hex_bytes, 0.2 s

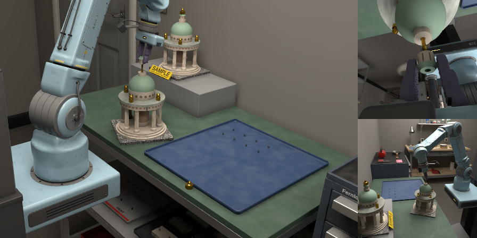R -108 451 1481, -20 96 -18, 66 0 -75, 24. Camera 729, 2 42 91, 100 -5 0

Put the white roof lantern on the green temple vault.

8197FD8398098137FEFE4
